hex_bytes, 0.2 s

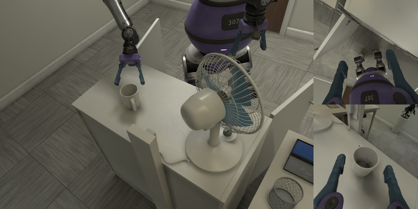R -211 712 761, -7 53 -84, -100 0 9, 100. L 273 599 762, 0 100 0, -99 0 -13, 100. Camera 1617, -10 75 65, 99 13 0

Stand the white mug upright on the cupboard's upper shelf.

7C37FC915800800800000800800800800800800000
